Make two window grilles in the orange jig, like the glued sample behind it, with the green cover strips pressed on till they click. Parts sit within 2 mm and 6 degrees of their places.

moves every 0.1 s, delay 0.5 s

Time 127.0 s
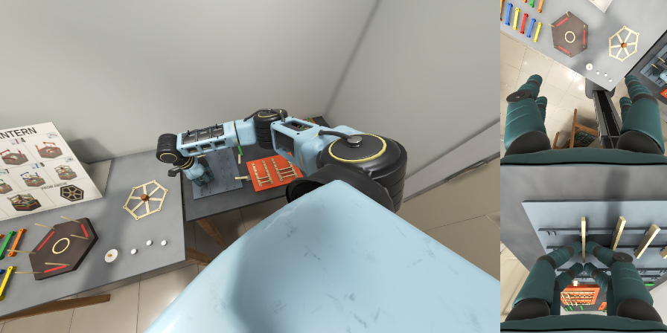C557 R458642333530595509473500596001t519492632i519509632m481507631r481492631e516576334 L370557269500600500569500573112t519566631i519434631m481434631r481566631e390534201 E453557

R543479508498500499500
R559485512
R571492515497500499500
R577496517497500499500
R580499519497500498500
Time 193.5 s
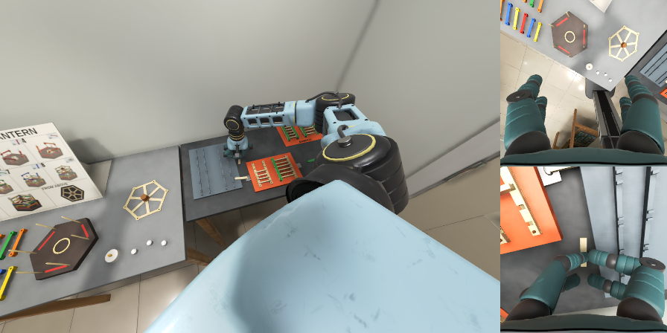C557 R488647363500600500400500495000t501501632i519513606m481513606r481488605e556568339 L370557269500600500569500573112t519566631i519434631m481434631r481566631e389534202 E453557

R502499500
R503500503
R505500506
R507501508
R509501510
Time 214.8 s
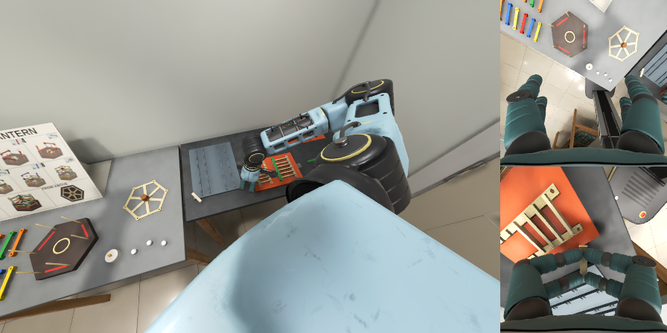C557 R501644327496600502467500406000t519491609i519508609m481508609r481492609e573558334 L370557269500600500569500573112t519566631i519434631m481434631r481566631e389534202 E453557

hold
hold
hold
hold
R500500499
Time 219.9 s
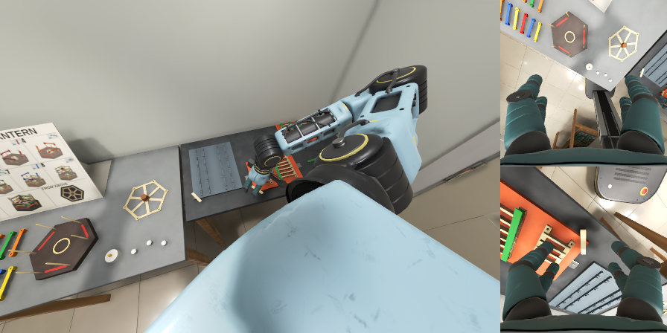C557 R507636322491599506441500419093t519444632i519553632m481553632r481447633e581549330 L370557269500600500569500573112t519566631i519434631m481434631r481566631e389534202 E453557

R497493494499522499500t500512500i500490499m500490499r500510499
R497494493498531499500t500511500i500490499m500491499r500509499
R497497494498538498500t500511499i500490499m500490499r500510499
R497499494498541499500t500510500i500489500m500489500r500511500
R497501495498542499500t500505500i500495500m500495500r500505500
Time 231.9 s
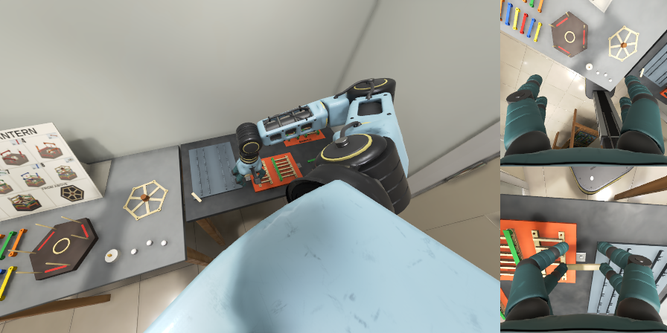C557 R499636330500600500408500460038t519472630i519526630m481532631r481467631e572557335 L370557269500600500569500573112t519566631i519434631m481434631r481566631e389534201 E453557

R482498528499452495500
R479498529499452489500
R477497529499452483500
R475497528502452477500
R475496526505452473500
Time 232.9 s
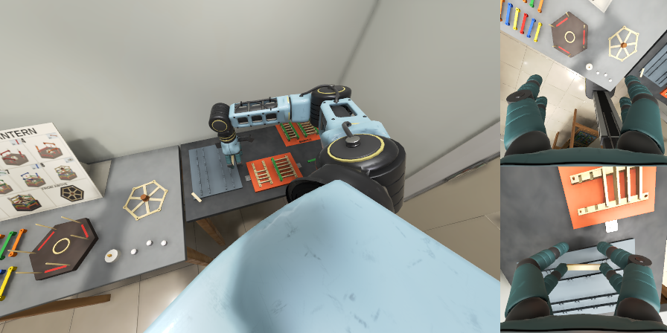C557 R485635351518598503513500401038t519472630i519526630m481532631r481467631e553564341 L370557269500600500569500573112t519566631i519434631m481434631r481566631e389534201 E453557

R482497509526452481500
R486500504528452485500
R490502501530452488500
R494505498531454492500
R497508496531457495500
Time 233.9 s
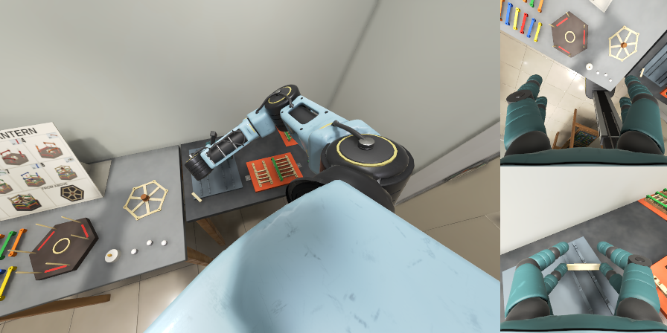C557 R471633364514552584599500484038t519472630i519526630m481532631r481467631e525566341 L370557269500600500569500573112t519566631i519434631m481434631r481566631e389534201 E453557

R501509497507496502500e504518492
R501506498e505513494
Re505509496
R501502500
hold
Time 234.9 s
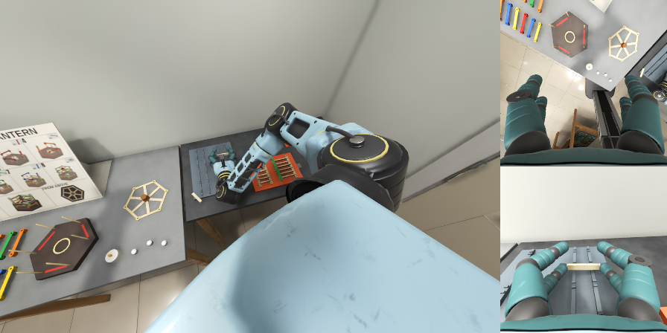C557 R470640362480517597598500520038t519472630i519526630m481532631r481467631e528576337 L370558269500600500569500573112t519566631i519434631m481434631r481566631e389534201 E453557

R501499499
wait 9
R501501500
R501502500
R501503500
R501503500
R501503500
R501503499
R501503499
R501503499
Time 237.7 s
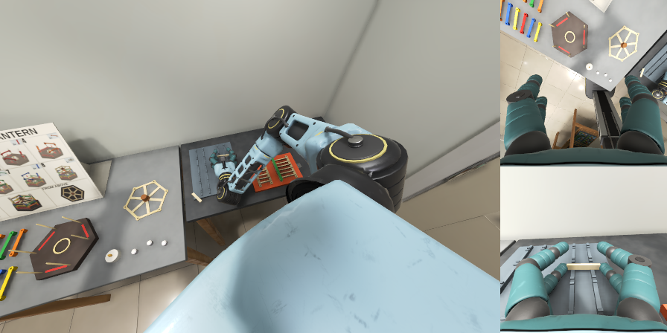C557 R471643362480517596598500520038t519472630i519526630m481532631r481467631e527577336 L370558269500600500569500573112t519566631i519434631m481434631r481566631e389534201 E453557

Rt500493500i500509500m500507500r500493500
Rm500504500r500496500
hold
hold
R501498500
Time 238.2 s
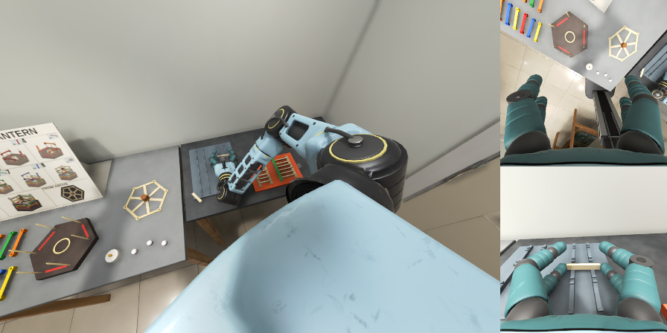C557 R471643362480517596598500520049t519467631i519531631m481534631r481465631e527577336 L370558269500600500569500573112t519566631i519434631m481434631r481566631e389534201 E453557

R501495500
R501491500
R501485500
R501481501496500499500
R501478502491500498500
R501480503484502497500
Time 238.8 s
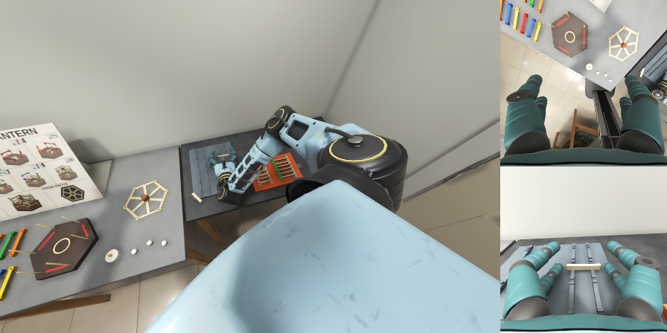C557 R471642362480517596598500520065t519460631i519540631m481540631r481459631e527577336 L370558269500600500569500573112t519566631i519434631m481434631r481566631e389534201 E453557

R500484504477503495500
R500489504471509495500
R499493503466515496500
R499495502463524498500
R498496500462530501500
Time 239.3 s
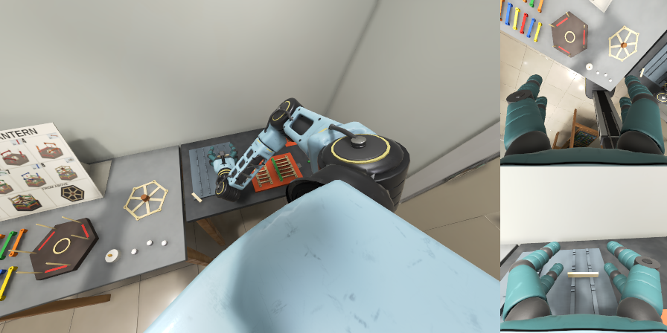C557 R471637363480523595598500520065t519460631i519540631m481540631r481459631e530573338 L370558269500600500569500573112t519566631i519434631m481434631r481566631e389534201 E453557

R498498499462535504500
R498499498462538508500
R498500498462539511500
R498501497463539515500
R498502497465539519500
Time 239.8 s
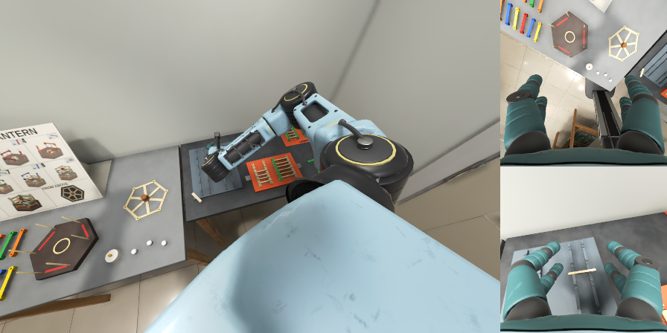C557 R471634364498560580600500502065t519460631i519540631m481540631r481459631e536565342 L370558269500600500569500573112t519566631i519434631m481434631r481566631e389534201 E453557

R498503498468539522500
R498503499471539526500
R497503500474539528500
R497502501478539529500
R498503502483538528500e537500496
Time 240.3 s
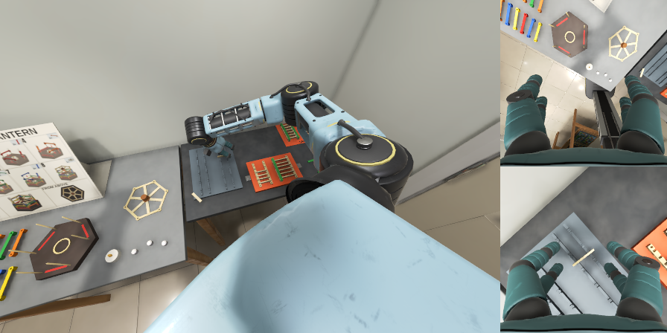C557 R470635363518592536588501453065t519459631i519540631m481540631r481459631e534563343 L370558269500600500569500573112t519566631i519434631m481434631r481566631e389534201 E453557

R498504502488534524500
R499506501492528518500
R499506500496520512500
R500506500498512506500
R500504499
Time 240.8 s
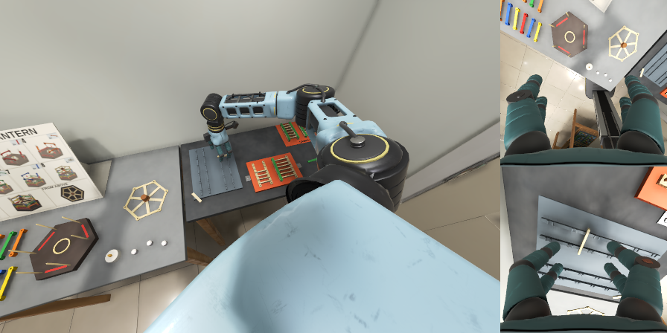C557 R468636362492600496552501414065t519459631i519540631m481540631r481459631e543565342 L370558268500600500569500573112t519566631i519434631m481434631r481566631e389534201 E453557

hold
R501501499
R501500499
hold
hold
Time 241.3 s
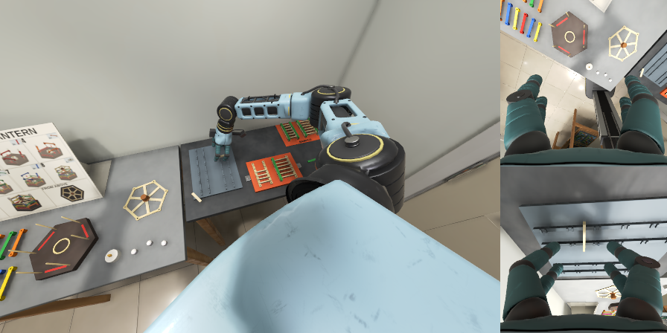C557 R466638363470595493522500402065t519460631i519540631m481540631r481459631e553565340 L370557269500600500569500573112t519566631i519434631m481434631r481566631e389534201 E453557

R500505498t500507500i500493500m500493500r500507500
R499510498t500512500i500488500m500488500r500512500
R499513498500499500500t500512500i500488500m500488500r500512500
R499511499t500512500i500488500m500488500r500512500
R500507499t500512500i500488500m500488500r500512500
Rt500512500i500488500m500487500r500512500
Rt500505500i500488500m500488500r500512500
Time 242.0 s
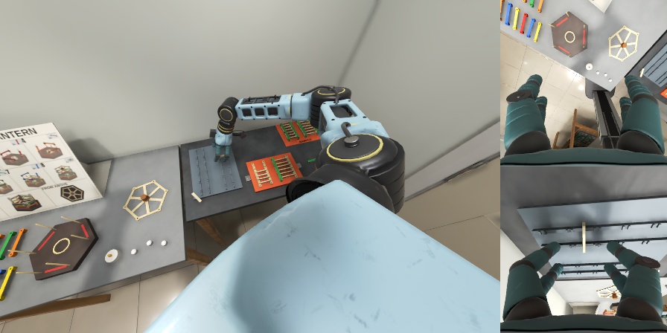C557 R466638363470595494521500402062t519461631i519539631m481539631r481460631e553565340 L370557269500600500569500573112t519566631i519434631m481434631r481566631e389534201 E453557

Rt500505500i500494500m500494500r500505500
Rt500502500r500503500
Rt500507498i500493497m500492497r500507497
Rt500505500i500494500m500494500r500505500
Rt500505500m500495500r500504500
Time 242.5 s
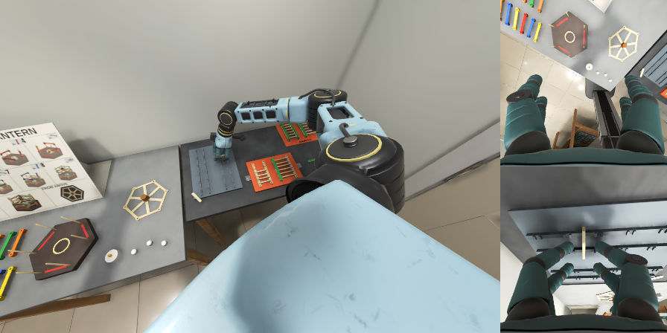C557 R466642362470595493522500402025t519480631i519521631m481521631r481478631e552567340 L370557269500600500569500573112t519566631i519434631m481434631r481566631e389534201 E453557

R501500499t500503501m500497501r500502501
Rt500504500i500496500m500496500r500504500
Rt500505500i500495500m500495500r500504500
Rt500501500i500497500r500504500
Ri500500499r500504500
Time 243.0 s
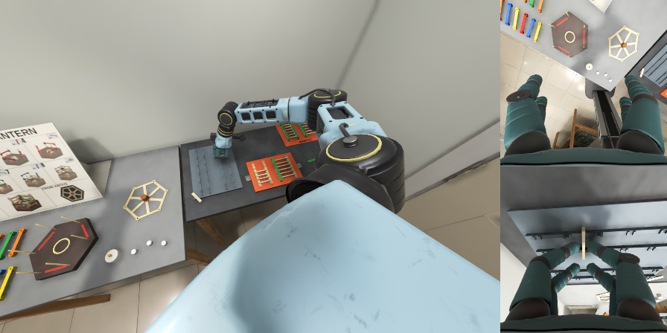C557 R466642362470595493522500402007t519488630i519512630m481511630r481488630e552567340 L370557269500600500569500573112t519566631i519434631m481434631r481566631e389534201 E453557

R500497499t500503499i500495498m500497499r500502499
R501495499t500507497i500491496m500493496r500506497
R502488499
R506483497m500494497
R516480494t500505498
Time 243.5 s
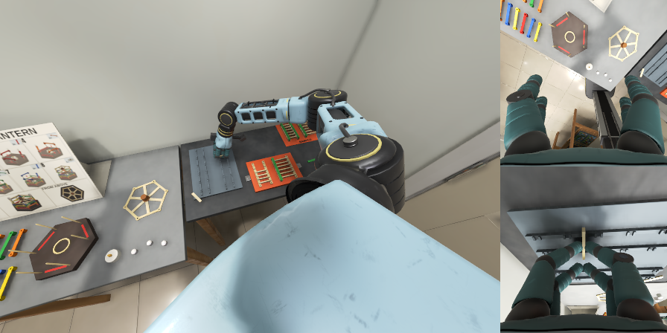C557 R466643362470595493522500402001t519492632i519509632m481506631r481492631e552567340 L370557269500600500569500573112t519566631i519434631m481434631r481566631e389534201 E453557

R529481489498499500500
R545486484497498499500
R557491479495497499500
R566496477495497499500
R570499476494497498500
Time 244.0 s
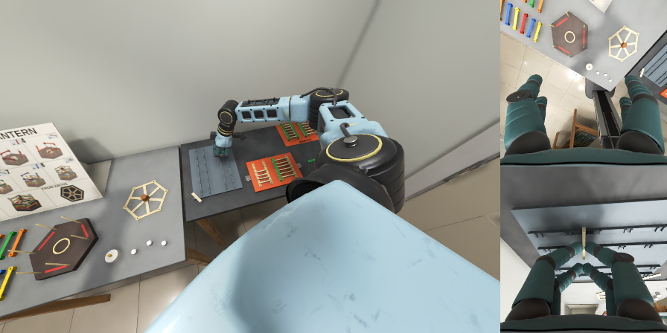C557 R467640362470595493522500402000t519493631i519508631m481505631r481493631e553566340 L370557269500600500569500573112t519566631i519434631m481434631r481566631e389534201 E453557

R568501477494497498500
R563504478494497498500
R550509482
R537513485
R522513490498499499500
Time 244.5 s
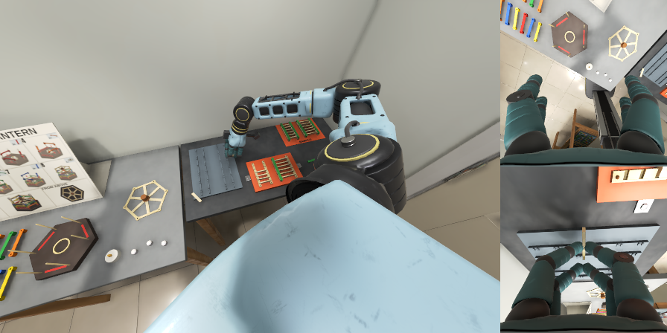C557 R483635356470595490524497403000t519493631i519508631m481505631r481493631e568558337 L370557269500600500569500573112t519566631i519434631m481434631r481566631e389534201 E453557

R511511494
R504507497
R501504498
hold
hold
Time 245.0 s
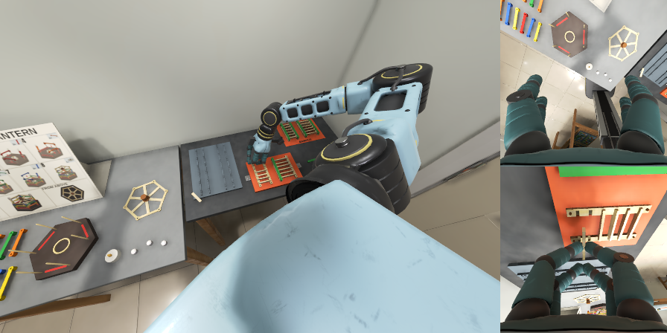C557 R505637349472595484527491404000t519493631i519508631m481505631r481493631e581547330 L370557269500600500569500573112t519566631i519434631m481434631r481566631e389534202 E453557

hold
R500500499
R500501499
R499503499
R499505498
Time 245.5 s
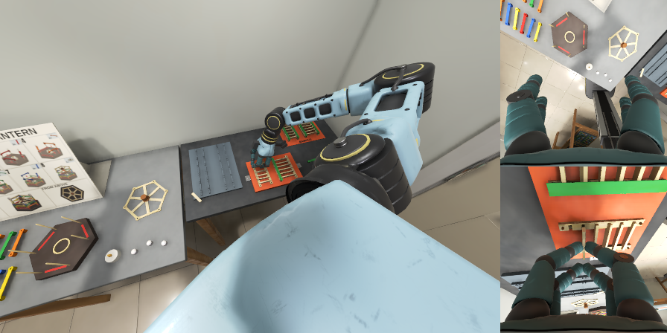C557 R508640347473595482527490404000t519493631i519508631m481505631r481493631e581547330 L370557269500600500569500573112t519566631i519434631m481434631r481566631e389534201 E453557

R499506498
R500505499
R501504499
R501503499
R501502499
R500501499
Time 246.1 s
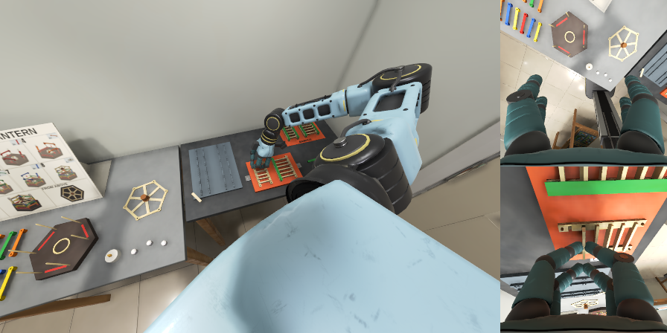C557 R507641347473595482527490404000t519493631i519508631m481505631r481493631e581547330 L370557269500600500569500573112t519566631i519434631m481434631r481566631e389534201 E453557

hold
R500500499
hold
hold
R500500499500500501500
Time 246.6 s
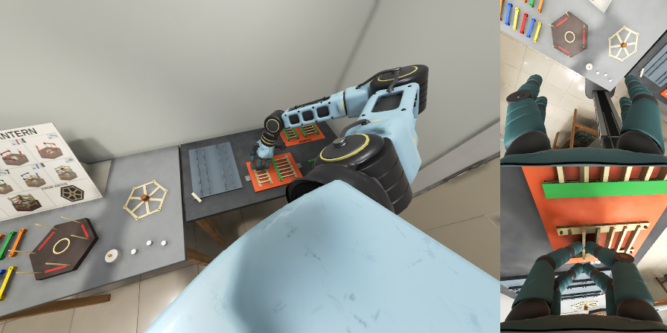C557 R507643347473595482527490404000t519493631i519508631m481505631r481493631e580548330 L370557269500600500569500573112t519566631i519434631m481434631r481566631e389534201 E453557

R500500499500500503500
R500499499499501504500
R500499498
hold
R500500498500500501500
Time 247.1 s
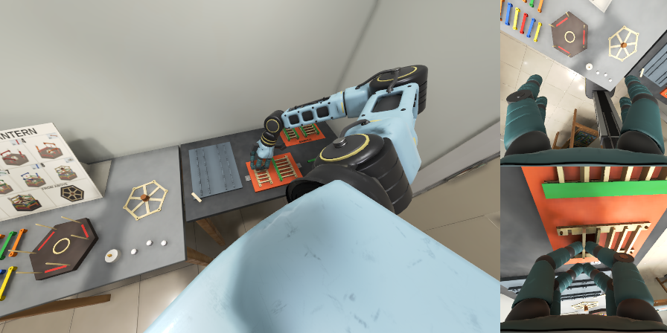C557 R507643347473595482527490404000t519493631i519508631m481505631r481493631e580548330 L370557269500600500569500573112t519566631i519434631m481434631r481566631e389534201 E453557

hold
hold
R500500499
hold
hold
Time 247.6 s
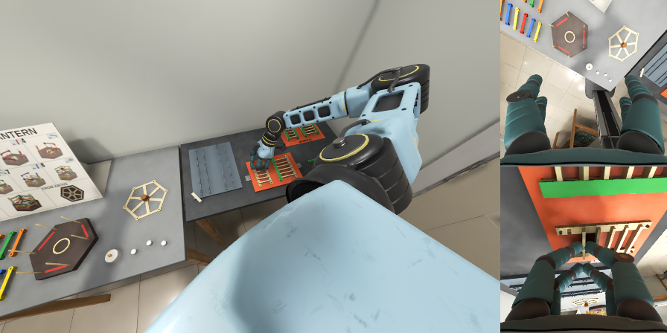C557 R507643347469593482527490404000t519493631i519508631m481505631r481493631e581548330 L370557269500600500569500573112t519566631i519434631m481434631r481566631e389534201 E453557

Rt500503499i500495498m500496499r500503499
Rt500501500i500499500m500499500r500501500
Rt500498500i500502500m500502500r500498500
Rt500496500i500503500m500503500r500498500
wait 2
R500496499
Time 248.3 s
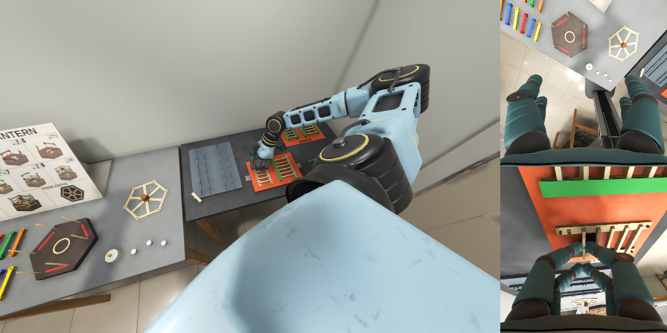C557 R507643347469593482527490404000t519493631i519509631m481505631r481493631e581548330 L370557269500600500569500573112t519566631i519434631m481434631r481566631e389534202 E453557

R499486498500501500500
R495477496500506500500
R488472491501518498500m500502500r500499500
R479473484501530498500i500499500
R471479479502539497500m500502500r500499500
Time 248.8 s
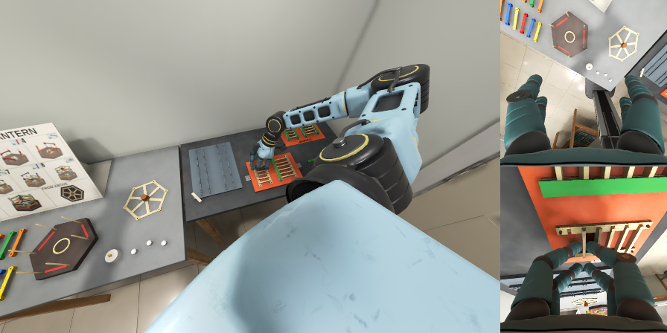C557 R507643347469593482527490404004t519490630i519511631m481508631r481491631e581548330 L370557269500600500569500573112t519566631i519434631m481434631r481566631e389534202 E453557

R466486476501542497500
R463492476501544497500
R463495476500544497500
R463497476500545497500
R462498477500544497500e462536519
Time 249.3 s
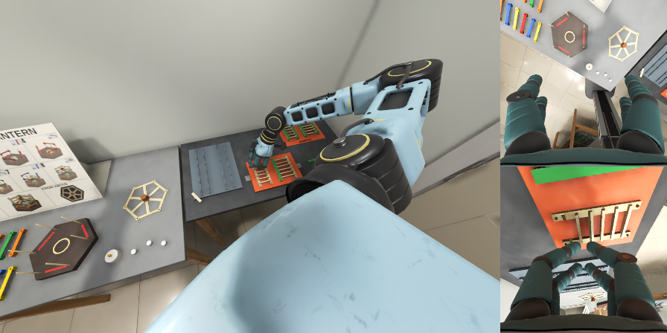C557 R504636345469594487513490401007t519489631i519512631m481510631r481490631e583545328 L370557269500600500569500573112t519566631i519434631m481434631r481566631e389534201 E453557

R461499477500545497500e454540519
R461499478499544497500
R462499477499544496500
R462499478498544497500
R462499477497544497500
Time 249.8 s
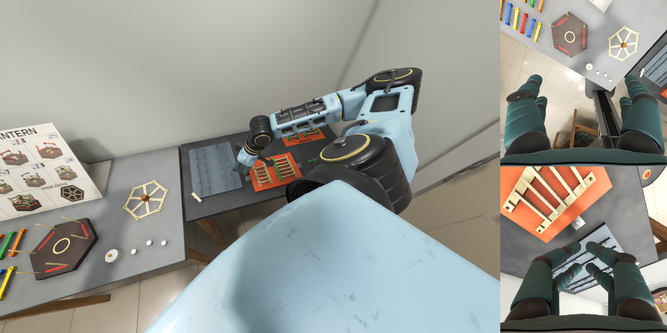C557 R491633337472596505457492410006t519489631i519511631m481511631r481489631e578551332 L370557269500600500569500573112t519566631i519434631m481434631r481566631e389534202 E453557

R462499477497544498500
R463499476497544498500
R463500476497544498500
R463500476496544499500
R462499477496544499500
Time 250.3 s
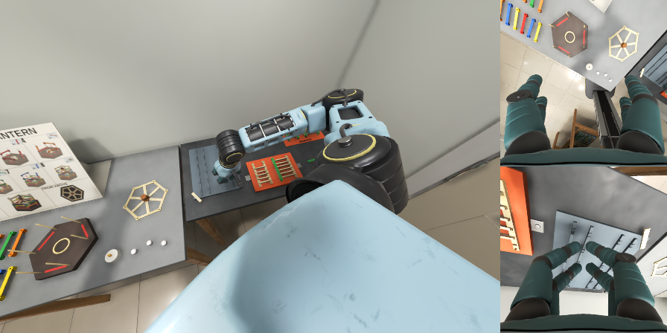C557 R476633330484597518414495450006t519489631i519511631m481511631r481489631e558567338 L370557269500600500569500573112t519566631i519434631m481434631r481566631e389534201 E453557

R462499478496543500500
R463500478496542500500
R465503479497539501500
R470504481497532501500
R481504487498521501500
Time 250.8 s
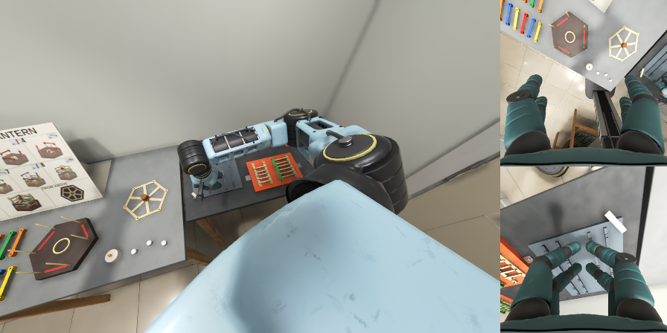C557 R462633321498598518400497507006t519489631i519511631m481511631r481489631e535579336 L370557269500600500569500573112t519566631i519434631m481434631r481566631e389534201 E453557

hold
hold
hold
hold
hold
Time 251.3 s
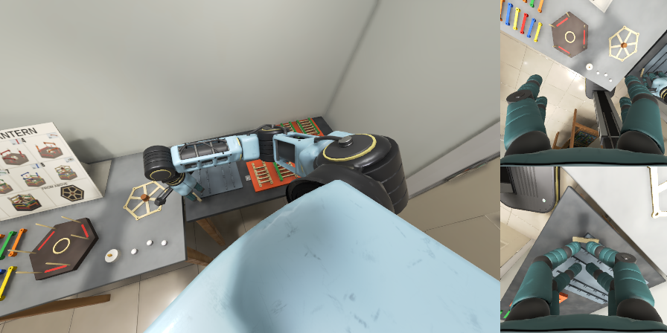C557 R448634313508599511419500559006t519489631i519511631m481511631r481489631e517586327 L370557269500600500569500573112t519566631i519434631m481434631r481566631e390534201 E453557

hold
R501507500t500497500i500504500m500504500r500496500
R501515500t500485500i500516500m500516500r500484500e500500499
R501520500t500473500i500527500m500527500r500473500
R501520500t500475500i500526500m500526500r500474500
